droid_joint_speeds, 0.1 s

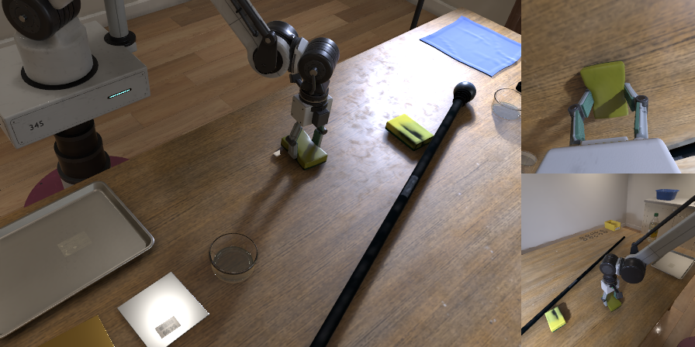R joints -32 42 139 0 90 40, 603 353 18, 0 0 -100, 14 99 0, 55. Torso joints 230. Base. Camera 1187 -327 829, -51 47 -72, 64 77 6

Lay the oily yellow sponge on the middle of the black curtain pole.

[0.00, 0.00, 0.00, 0.00, 0.00, 0.00, 0.57, 0.000, 0.000, 0.000, 0.00]
